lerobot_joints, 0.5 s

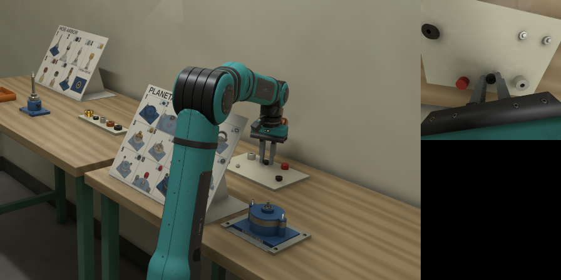R joints 35 10 96 0 73 0, 624 -398 28, 0 0 -100, 58 82 0, 21. Base. Camera -1027 165 696, 92 -21 -33, -20 -98 5
{"j1.pos": 35.3, "j2.pos": 10.1, "j3.pos": 96.4, "j4.pos": 0.3, "j5.pos": 73.4, "j6.pos": -0.1, "grip.pos": 19, "forward.pos": 0.0, "left.pos": 0.0, "turn_left.pos": 0.0}

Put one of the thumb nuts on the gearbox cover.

{"j1.pos": 35.8, "j2.pos": 7.9, "j3.pos": 94.6, "j4.pos": -0.2, "j5.pos": 76.5, "j6.pos": -0.4, "grip.pos": 12, "forward.pos": 0.0, "left.pos": -0.2, "turn_left.pos": 0.0}
